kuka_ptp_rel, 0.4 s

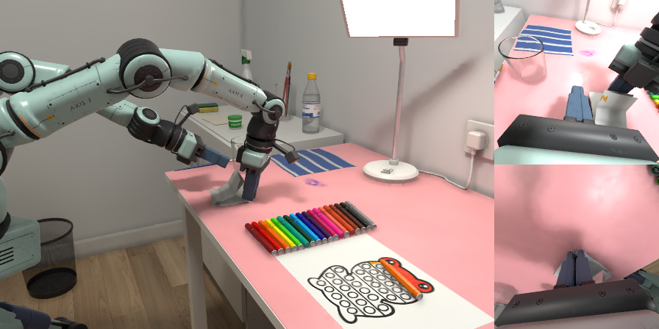R joints 48 40 14 59 -10 70 -132, 339 -526 15, -1 22 -98, -100 -6 -1, 7. L joints -52 75 -5 59 47 -3 116, 396 -432 73, 47 -72 -52, -83 -55 0, 0. Torso joints 243. Camera -572 -891 425, 88 36 -32, 37 -93 -3

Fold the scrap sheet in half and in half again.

R: PTP_REL {A1 -0.07, A2 0.14, A3 -0.07, A4 -0.27, A5 -0.05, A6 0.39, A7 0.07}
R: GRIP(8.7)
